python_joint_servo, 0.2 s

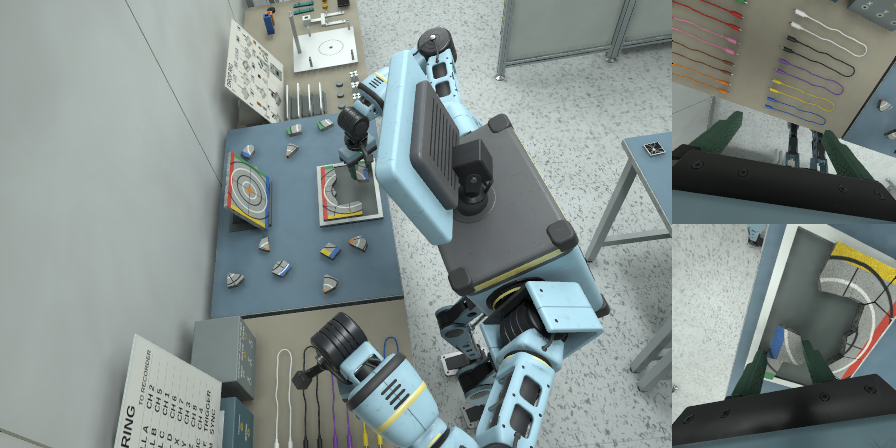R joints 80 110 -71 134 89 -72 -91, 265 -475 923, 0 0 -100, 90 44 0, 49. L joints 143 54 -88 109 115 -108 59, 418 271 1173, -1 0 -100, 0 -100 0, 110. Torso joints 432. Base. Camera 372 616 2158, 1 -59 -80, -97 19 -15
right.servo_j([1.388, 1.927, -1.241, 2.333, 1.551, -1.259, -1.583])
right.gripper.move(0.049)
left.servo_j([2.491, 0.945, -1.537, 1.897, 2.015, -1.887, 1.030])
left.gripper.move(0.110)
torso.move(0.432)
base.move(0.000, 0.000, 0.000)

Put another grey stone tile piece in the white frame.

right.servo_j([1.379, 1.989, -1.280, 2.330, 1.555, -1.207, -1.638])
right.gripper.move(0.040)
